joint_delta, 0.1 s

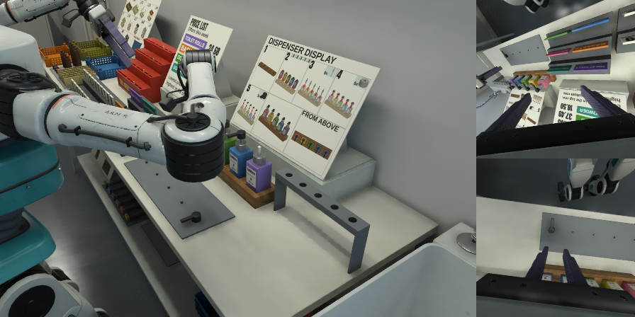R joints 79 74 -74 122 -90 95 -115, 370 -328 948, 1 0 -100, 31 95 0, 38. L joints 91 55 -74 92 -67 74 -164, 540 174 1090, 21 -60 -77, 41 77 -48, 128. Torso joints 368. Base. Camera -178 -895 1445, 66 55 -51, 64 -77 0

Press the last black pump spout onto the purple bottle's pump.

R459553484559475452507500 L500500500500499500501500 B500500500
